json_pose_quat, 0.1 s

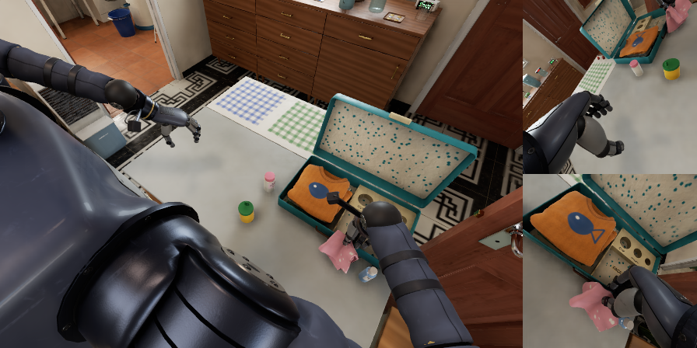R 410 -327 112, -35 1 -94, 94 -3 -35, 0, tips 18 43 123, 20 60 127, 2 55 126, -12 49 122, -27 51 109. L 378 256 202, 0 0 -100, -80 59 0, 61, tips 15 -9 125, 21 -85 125, 4 -86 126, -12 -85 122, -27 -88 109. Base. Camera 87 -258 765, 47 33 -82, 57 -82 -1
{"right": {"position": [0.410, -0.327, 0.112], "rotation": [0.128, -0.708, -0.684, 0.124], "gripper": 0.000, "thumb": [0.018, 0.043, 0.123], "index": [0.020, 0.060, 0.127], "middle": [0.002, 0.055, 0.126], "ring": [-0.012, 0.049, 0.122], "little": [-0.027, 0.051, 0.109]}, "left": {"position": [0.378, 0.256, 0.202], "rotation": [0.002, -0.451, 0.893, 0.001], "gripper": 0.061, "thumb": [0.015, -0.009, 0.125], "index": [0.021, -0.085, 0.125], "middle": [0.004, -0.086, 0.126], "ring": [-0.012, -0.085, 0.122], "little": [-0.027, -0.088, 0.109]}, "base": [0.000, 0.000, 0.000]}

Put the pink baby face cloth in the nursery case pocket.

{"right": {"position": [0.426, -0.329, 0.106], "rotation": [0.132, -0.707, -0.683, 0.126], "thumb": [0.021, 0.078, 0.103], "index": [0.020, 0.033, 0.115], "middle": [0.005, 0.044, 0.120]}, "left": {"position": [0.377, 0.256, 0.202], "gripper": 0.062, "little": [-0.027, -0.087, 0.109]}}
